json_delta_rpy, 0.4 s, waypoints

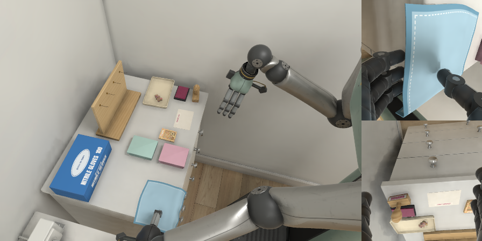R 419 -260 926, 25 0 -97, 0 100 0, 126, tips 0 -75 145, 23 74 147, 0 74 147, -23 74 147. L 558 234 801, 1 -71 -70, 1 -70 71, 39, tips 0 29 145, 23 -28 147, 0 -28 147, -23 -28 147. Camera 452 456 1714, 12 -57 -81, -97 -26 4

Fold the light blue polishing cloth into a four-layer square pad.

{"right": {"position": {"x": 0.0, "y": 0.3, "z": 0.3}}, "left": {"position": {"x": 0.2, "y": 5.9, "z": 3.7}, "rotation": {"roll": 0.0, "pitch": 0.0, "yaw": 0.1}, "grip": 0.19, "thumb": {"thumb_x": 0.0, "thumb_y": -8.2, "thumb_z": 0.1}, "index": {"index_x": 0.0, "index_y": 8.4, "index_z": 0.0}, "middle": {"middle_x": 0.0, "middle_y": 7.8, "middle_z": 0.0}, "ring": {"ring_x": 0.0, "ring_y": 7.8, "ring_z": 0.0}}}
